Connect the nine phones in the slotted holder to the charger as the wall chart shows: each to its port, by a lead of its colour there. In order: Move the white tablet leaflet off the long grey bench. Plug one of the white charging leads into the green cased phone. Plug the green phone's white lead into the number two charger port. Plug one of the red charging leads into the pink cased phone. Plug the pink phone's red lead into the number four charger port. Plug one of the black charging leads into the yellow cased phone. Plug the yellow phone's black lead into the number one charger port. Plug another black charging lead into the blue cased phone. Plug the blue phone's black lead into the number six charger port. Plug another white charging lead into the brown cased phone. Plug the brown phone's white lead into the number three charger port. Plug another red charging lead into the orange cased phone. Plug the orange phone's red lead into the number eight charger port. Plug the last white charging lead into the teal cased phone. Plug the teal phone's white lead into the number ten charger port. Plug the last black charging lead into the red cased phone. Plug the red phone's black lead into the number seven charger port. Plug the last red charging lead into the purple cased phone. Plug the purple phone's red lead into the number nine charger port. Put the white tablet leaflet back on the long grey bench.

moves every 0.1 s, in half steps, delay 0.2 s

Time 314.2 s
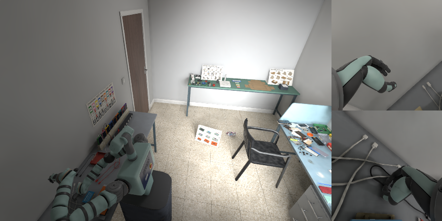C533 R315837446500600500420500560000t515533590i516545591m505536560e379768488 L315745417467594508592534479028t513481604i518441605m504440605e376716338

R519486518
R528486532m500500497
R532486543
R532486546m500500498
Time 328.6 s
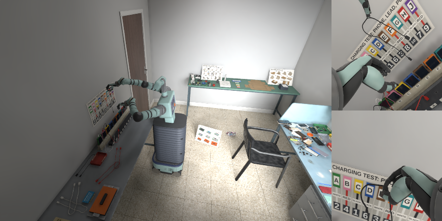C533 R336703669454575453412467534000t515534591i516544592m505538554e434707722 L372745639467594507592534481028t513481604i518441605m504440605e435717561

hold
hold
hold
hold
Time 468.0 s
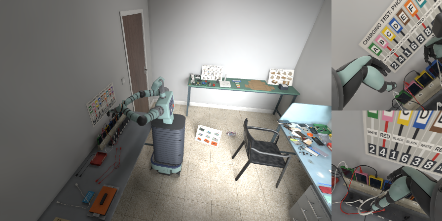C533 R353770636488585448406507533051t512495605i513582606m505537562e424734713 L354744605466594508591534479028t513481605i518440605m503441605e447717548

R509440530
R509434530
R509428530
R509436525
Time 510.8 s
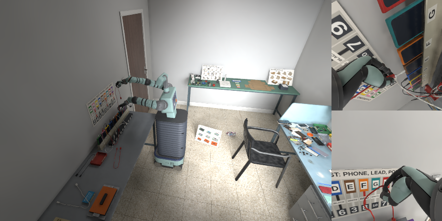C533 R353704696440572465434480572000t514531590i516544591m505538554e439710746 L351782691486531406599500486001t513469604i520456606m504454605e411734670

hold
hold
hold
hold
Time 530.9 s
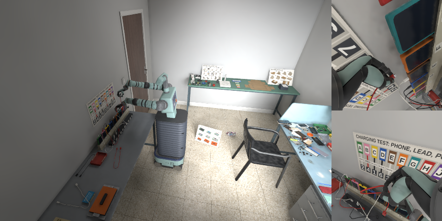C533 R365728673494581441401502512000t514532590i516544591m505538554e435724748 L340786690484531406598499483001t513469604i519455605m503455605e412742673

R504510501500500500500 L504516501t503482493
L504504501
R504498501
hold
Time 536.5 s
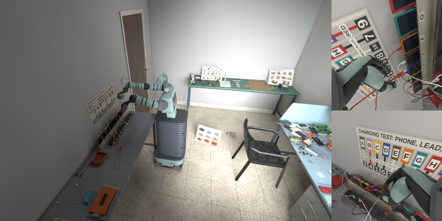C533 R365733672496581441401503511000t514532590i516544591m505538554e434727749 L365773683469541414594500466027t512480605i518440605m504440606e409720646

L490516477
L496506486
hold
hold
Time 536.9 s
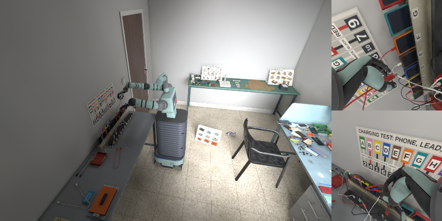C533 R365733672496581441401503511000t514532590i516544591m505538554e434727749 L362778678466541415593500463027t512481605i518440605m504440606e409724641

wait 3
L503498502
hold
hold
L502496501
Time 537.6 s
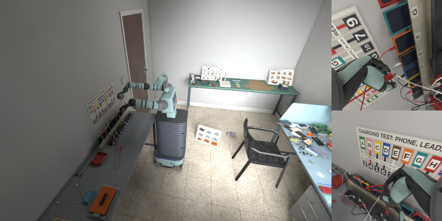C533 R365733672496581441401503511000t514532590i516544591m505538554e434727749 L362779678466541415593500463027t512481605i518440605m504440606e409724642

hold
L503496502t500497500i500503500m500503500
L509494507t501495499m500502500
L514490514t501487497i499507499m500504499
L516490515t500497500i500501500m500501500
L514490514t500503501m500501500
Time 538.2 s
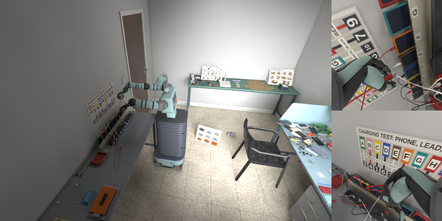C533 R365733672496581441401503511000t514532590i516544591m505538554e434727749 L362778679466541415593500463022t513477604i518443605m504442605e409724643

hold
hold
hold
Lt500494500i500505500m500505500
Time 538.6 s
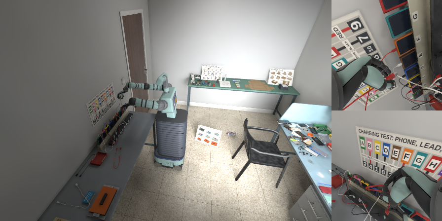C533 R365733672496581441401503511000t514532590i516544591m505538554e434727749 L364777681466541415593500463020t513477605i518444605m504444605e409723644

hold
Lt500494500i500505500m500505500
Lt500494500i500505500m500505500
Lt500495500i500505500m500505500
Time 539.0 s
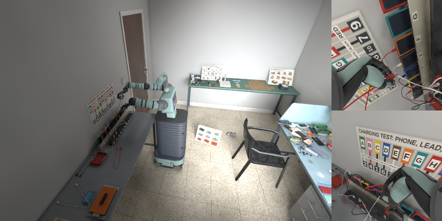C533 R365733672496581441401503511000t514532590i516544591m505538554e434727749 L364777681466541415593500463011t513472605i518448605m504448605e409723644

Lt500494500i500506500m500505500
Lt500497499i500502499m500501499
Lt501488495i499506497m500503498
Lt502479491i499512495m500506497
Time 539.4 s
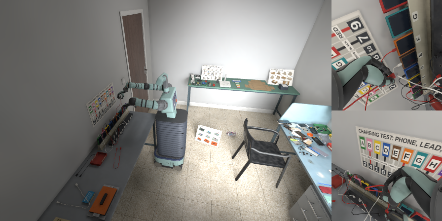C533 R365733672496581441401503511000t514532590i516544591m505538554e434727749 L364777681466541415593500463005t513469606i518452606m504452606e409723644

Lt503475488i499516493m500508496
hold
Lm500509496
Lm500510495
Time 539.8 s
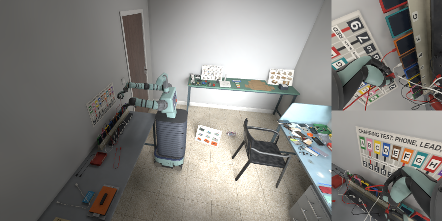C533 R365733672496581441401503511000t514532590i516544591m505538554e434727749 L364777681466541415593500463002t513467604i521453605m503451605e409723644

hold
hold
Lt501487495i496508497m501505498
Lt500499500i500499500m501500500
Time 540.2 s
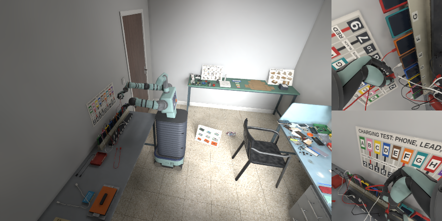C533 R365733672496581441401503511000t514532590i516544591m505538554e434727749 L364777681466541415593500463002t513468605i522454605m503451605e409723644

Lt500501500m500499500
Lt500501500i501499500m500498500
Lt500501500i501498500m500498500
Lt500502500i501497500m500497500
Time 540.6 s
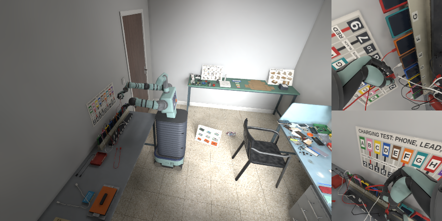C533 R365733672496581441401503511000t514532590i516544591m505538554e434727749 L364777681466541415593500463006t513470605i523452605m503450606e409723644

Lt500509499i499491500m500492500
Lt500510499i499490500m500491499
Li497492500m500494499
Lt500504500i497496500m500498500
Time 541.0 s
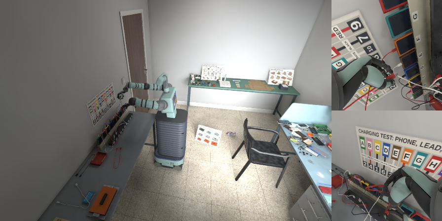C533 R365733672496581441401503511000t514532590i516544591m505538554e434727749 L364777681466541415593500463020t512477604i522445605m503443605e409723644

Li497498500
Li498499500
Li498500500
Li499500500
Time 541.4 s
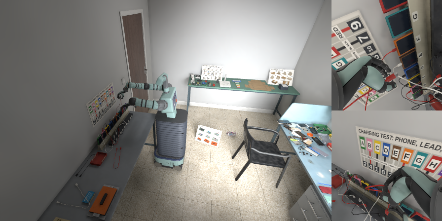C533 R365733672496581441401503511000t514532590i516544591m505538554e434727749 L364777681466541415593500463028t512481604i519440605m503441605e409723644

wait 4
Lt500499500
L503496500t501494499i500503499m500502499
Lt500498500i500502500m500502500
Lt500496500i500504500m500505500
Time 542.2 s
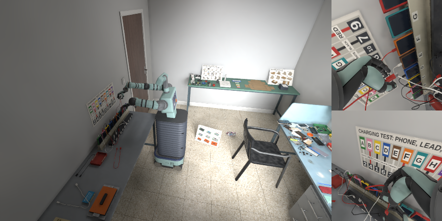C533 R365733672496581441401503511000t514532590i516544591m505538554e434727749 L364777681466541415593500463028t512481604i518440605m503441605e409723644

hold
Lt500496500i500504500m500505500
Lt500497500i500504500m500505500
Lt500497500i500504500m500505500
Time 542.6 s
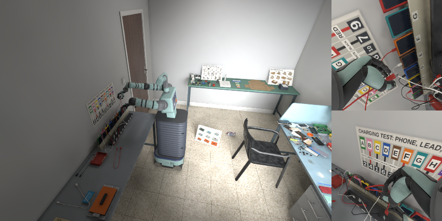C533 R365733672496581441401503511000t514532590i516544591m505538554e434727749 L364777680466541415593500463018t513476604i518445605m503445605e409723644

Lt500497500i500504500m500505500
Lt500496500i500504500m500505500
Li500504500m500505500
Lt500496500i500504500m500506500
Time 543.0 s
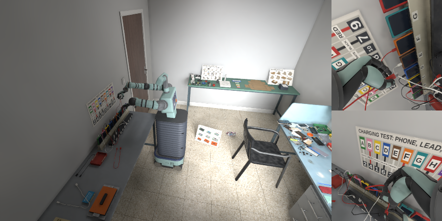C533 R365733672496581441401503511000t514532590i516544591m505538554e434727749 L364777680466541415593500463009t513472604i518449605m503452605e409723644

Lt500501500i500505500m500500499
Lt500495499i500502499m501502499
Lt501485495i499507497m501505497
Lt502477490i499511494m501508496
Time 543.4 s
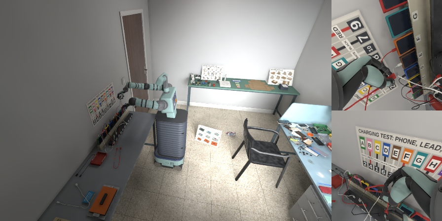C533 R365733672496581441401503511000t514532590i516544591m505538554e434727749 L364777680466541415593500463006t513472605i518453606m503454606e409723644

Lt503476489i499513493m500509495
Li499514494m500510496
R503498505 L503498502t502478490m501510495
R502508517 L503506515500498500500i499515494
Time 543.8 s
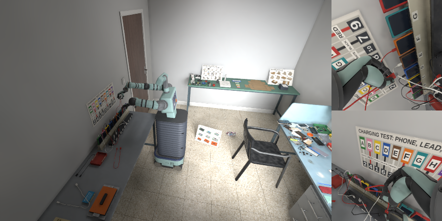C533 R365733672496581441401503511000t514532590i516544591m505538554e434727749 L364777680466541415593500463002t513468604i518453605m503454605e409723644

R501520531 L504514531498496499500
R497534552 L501524550498496496500
R495548567 L501534562497494495500
R496560573e497546572 L502544571497492495500
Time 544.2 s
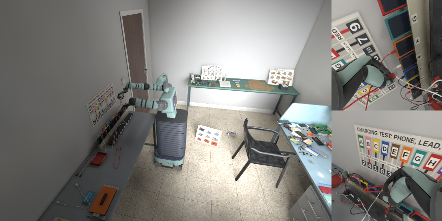C533 R365736677496581441401502511000t514532590i516544591m505538554e433732756 L364780685468541414594498465002t514469604i515453605m505455605e408726652

R495568570e502550568 L503552567498494496500
R497570552 L504560549500496497500
R500572528 L504566527
R503574510 L503572510
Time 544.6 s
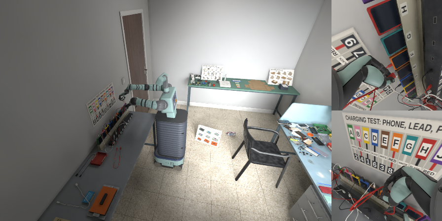C533 R363749691495581441401502511000t514532590i516544591m505538554e433740768 L364789698474540412595494470002t514469604i515453605m505455605e409734665

R503576502 L503576500
R503576500 L504576498t500478490i502515493
R503572500 L503572500
R503558500 L503556500
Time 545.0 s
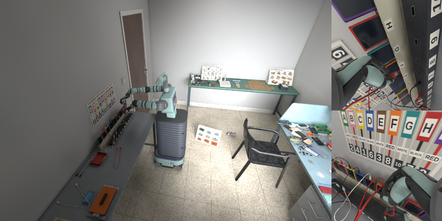C533 R363768695496581441401502511000t514532590i516544591m505538554e435754773 L364808702476540411595494471002t514469604i516453605m505455605e413750672

R503538500 L504538498i494508496m498512494
R503518500 L504518498i494505498
Lt504477490i495507497m500512494
Li498512495m503509496
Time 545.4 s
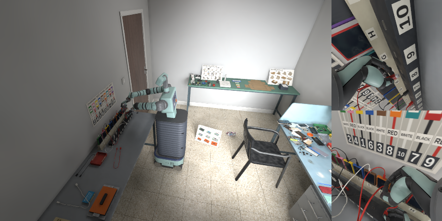C533 R363780695496581441401503510000t514532590i516543591m505538554e436760773 L364820702475540412595494471002t511470604i520455604m503454606e415758674

Li499514494m502508496
hold
Lm500510495
hold
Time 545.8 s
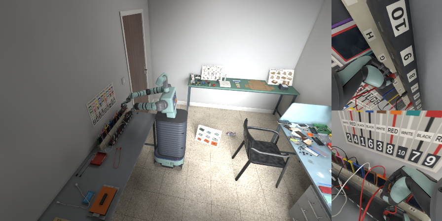C533 R363780695496581441401503510000t514532590i516543591m505538554e436760773 L364820702475540412595494470002t513469604i519454605m503455606e415758674

hold
R501496498 L502498497
hold
L502496497
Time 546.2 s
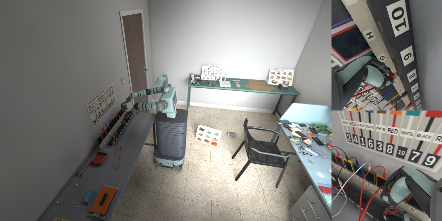C533 R363780695496581441401503510000t514532590i516543591m505538554e436760773 L364820702475540412595494470002t513469604i520454605m503455606e415758674

hold
hold
hold
L503498500t504472485i497517491m501512493
L503502500t504470484i497518491
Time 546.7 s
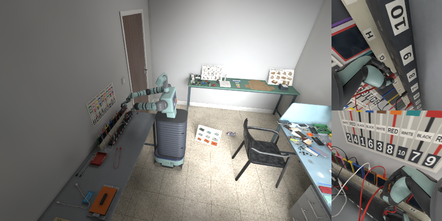C533 R363780695496581441401503510000t514532590i516543591m505538554e436760773 L364820701475540412595494470002t513469604i520454605m503455606e415758674

L501504498i498519490
L501504498
L504506498500500503500
L504506498502500507500
